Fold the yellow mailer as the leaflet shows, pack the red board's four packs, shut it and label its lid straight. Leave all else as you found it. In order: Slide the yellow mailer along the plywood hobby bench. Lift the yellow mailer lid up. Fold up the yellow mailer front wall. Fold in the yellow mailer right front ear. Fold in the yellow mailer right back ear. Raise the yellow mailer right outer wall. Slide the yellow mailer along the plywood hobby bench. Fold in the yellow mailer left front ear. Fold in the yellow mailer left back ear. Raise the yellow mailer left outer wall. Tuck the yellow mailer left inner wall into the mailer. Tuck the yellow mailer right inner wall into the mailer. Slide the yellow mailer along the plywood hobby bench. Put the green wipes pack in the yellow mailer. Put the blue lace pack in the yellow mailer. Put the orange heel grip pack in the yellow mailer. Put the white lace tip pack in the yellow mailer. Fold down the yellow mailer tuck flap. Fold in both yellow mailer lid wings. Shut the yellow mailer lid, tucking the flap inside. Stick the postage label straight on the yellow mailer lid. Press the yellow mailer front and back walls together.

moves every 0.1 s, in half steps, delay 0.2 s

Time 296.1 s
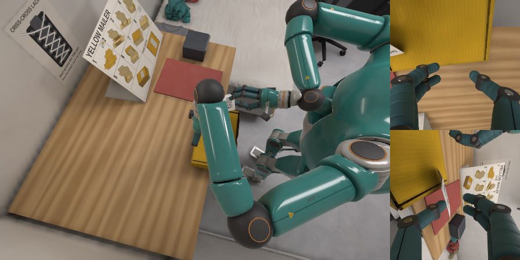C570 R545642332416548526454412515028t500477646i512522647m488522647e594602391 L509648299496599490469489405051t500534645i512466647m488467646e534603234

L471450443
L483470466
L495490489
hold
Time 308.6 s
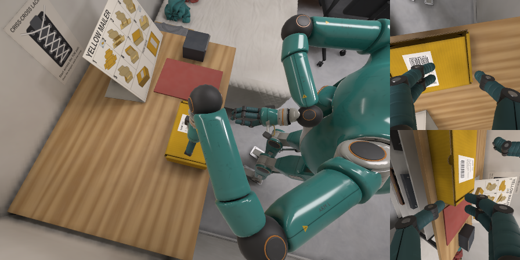C570 R549652320419555519446417513037t500472646i512526647m488526647e592607383 L506641289495599491460490409070t500544646i512457647m488457647e538598227

R507476526 L489482479500490500500
hold
hold
hold
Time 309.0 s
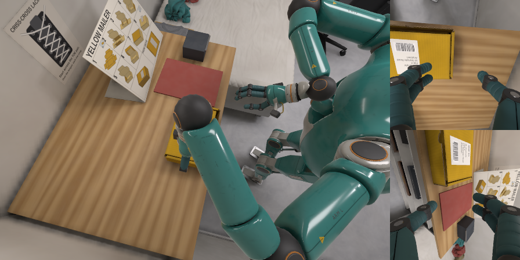C570 R552642331425564517438423515065t500458646i512540647m488540647e596600396 L501633280498600491477490403079t500549646i512452647m488452647e541593223

hold
R491524478500500504500t500504500i500496500m500496500 L478518533501496494500
R481546455502502511500t500509500i500491500m500491500 L454538566501492487500e453526576
R476558447504502514500t500512500i500488500m500488500 L446546579502492485500e453520591
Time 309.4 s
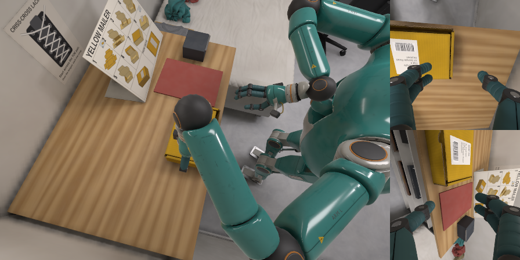C570 R552642331425564518438423515069t500456646i512542647m488542647e596600395 L501634280498599490477490403080t500549646i512452647m488452647e541593223

R479556447504500514500t500512500i500488500m500488500 L446536579504492488500e461512593
R482554448502500515500t500512500i500488500m500488500 L446536579504492488500e466516604
R481558451502500515500t500512500i500488500m500487500 L446540579504492488500
R478558457502500515500t500512500i500488500m500488500e497534443 L448548575504492488500
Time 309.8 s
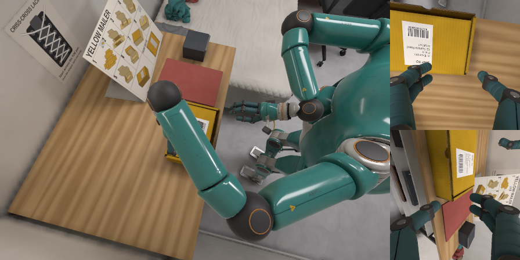C570 R547653320420556520445417513047t500467646i512532647m488531647e592608382 L491642295509599492482494402080t500549646i512452647m488452647e531598242

R478554464502498515500t500507498i500495499m500494498e501530450 L453550567505492490500
R475552471503498512500t500504500i500496500m500495500e504532457 L470564547503494493500
R472548478502500511500t500505500i500495500m500495500e506532464 L486584523
R469534489503500508500t500503501e503522479 L505582504500500500500
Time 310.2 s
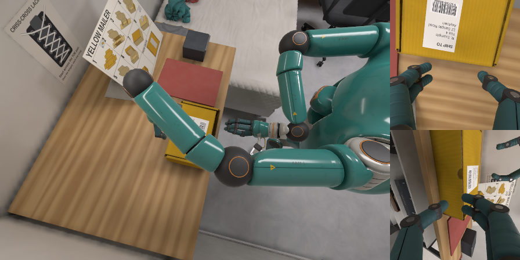C570 R542665311414546521455411511020t500481645i512519647m488518647e592615369 L480651312519598496488499401080t500549646i512452647m488452647e527603268

R467516500t500501500i500499500m500498500e501506494 L523558495
R474504504t500510496i500492497m500492497 L526532493
R486500504t500502499i500498499m500498499 L522512493
R492500503t500506497i500495498m500495498 L517502497
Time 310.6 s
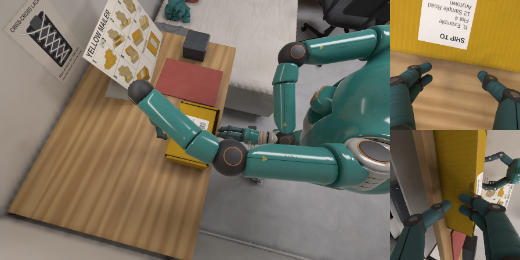C570 R535673308411541522461409510013t500484646i512515647m488514647e592620364 L481667314521598497489499401080t500549646i512452647m488452647e527611270

R492500503t500496502i500503502m500503501 L516502499
R493500504i500504503m500504502 L512502500
R495500503i500506504m500506503
Ri500506503m500506503
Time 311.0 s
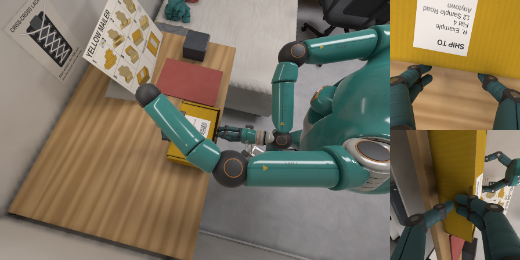C570 R533673309411541522460409510002t500490643i512509644m488508644e592620364 L484669313520598497488499401080t500549646i512452647m488452647e528612264

Ri500506503m500506502 L504502500
Ri500507503m500506502
R507496500i500507503m500506502 L490500504
R524494497t500499500i500509502m500508502 L472498508
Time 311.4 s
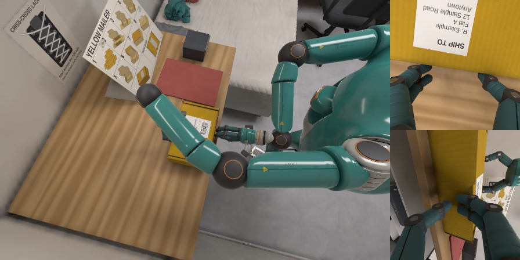C570 R533673309411541522460409510007t500486645i512510646m488511646e592620364 L485669313520598497488499401080t500549646i512452647m488452647e528612264

R538484500498500497500t500497500i500509501 L469468510
R544466506499500494500t500498500i500500499m500499499 L478430507
R543444520498500489500t500491500i500505499m500506499e493462535 L491408489499500503500
R537430533497500483500t500496500i500498499m500500499e494450551 L505408466497504507500t500501500i500499500m500499500
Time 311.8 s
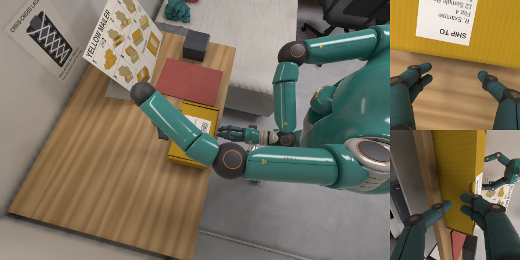C570 R538671308412542521459409510016t500485645i512518648m488518648e592620365 L480666315521598497489499401080t500549646i512452647m488452647e527610271

R530432545497500483500t500491500i500507499m500508499e499454562 L516422443497506511500t500504500i500496500m500496500
R527442554497502483500i500505499m500505500e505462568 L525440423497508514500t500501500i500499500m500499500
R525450560497502483500t500492500i500509500m500509500e511468571 L532450412495510515500t500506500i500494500m500494500
R523454563496500486500i500505500m500505500e517468572 L537450408493510516500t500501500i500499500m500499500
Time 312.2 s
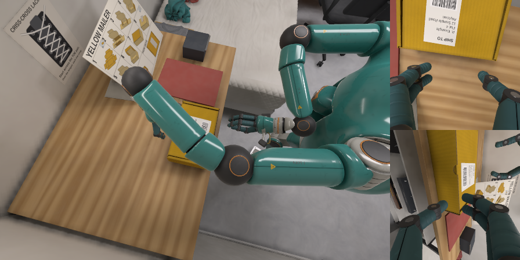C570 R547658315416551520450414512025t500478645i512520647m488520647e591611376 L481647308516599495486498401082t500550646i512451647m488451647e527601262

R523456563496500486500t500492500i500508500m500508500 L535450409493510516500t500507500i500493500m500493500
R524456561498502485500t500486500i500515500m500515500 L532452412495510515500i500494500m500494500
R517468542499502491500t500479500i500522500m500521500 L522466437497508511500
R508488516t500481500i500520500m500520500 L509488473
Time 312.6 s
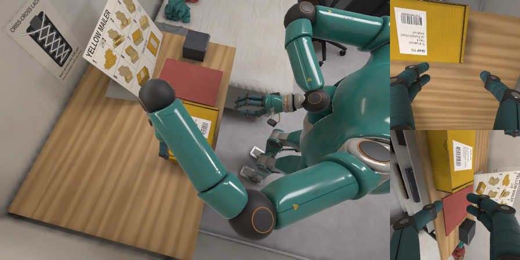C570 R552648328423561518441421515042t500469646i512529647m488529647e595604392 L488636288502600490480491403090t500554646i512447647m488447647e533595238

L500500496499500498500
hold
hold
hold
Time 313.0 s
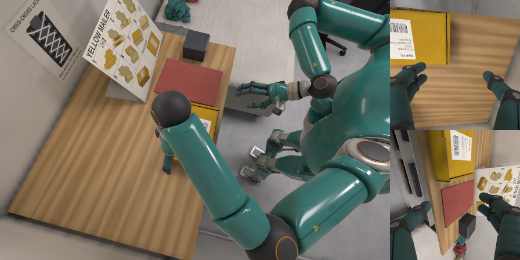C570 R555644334425564518438423516086t500448646i512551647m488551647e597602398 L490631280497599489477489403099t500559646i512442647m488442647e538592229

hold
hold
hold
hold
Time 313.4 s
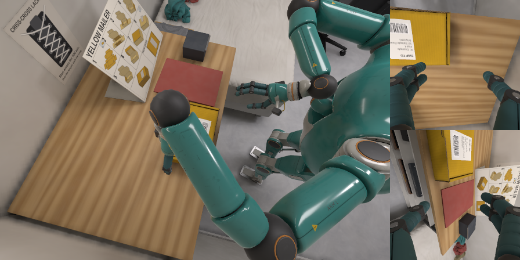C570 R555644334425564518438423516089t500446646i512552647m488552647e597601398 L490631280497599489477489403100t500559646i512442647m488442647e538592230

hold
hold
hold
hold
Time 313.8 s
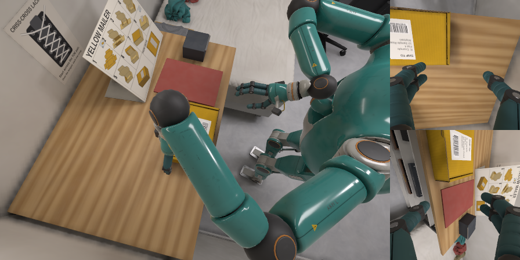C570 R555644334425564518438423516089t500446646i512552647m488552647e597601398 L490631280497599489477489403100t500559646i512442647m488442647e538592230

hold
hold
hold
hold
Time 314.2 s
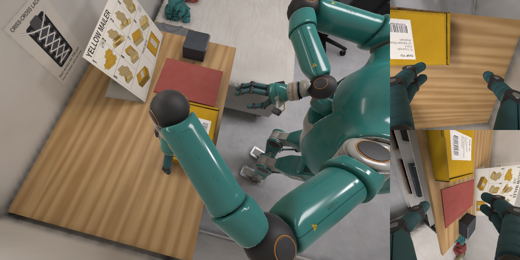C570 R555644334425564518438423516089t500446646i512552647m488552647e597601398 L490631280497599489477489403100t500559646i512442647m488442647e538592230

done
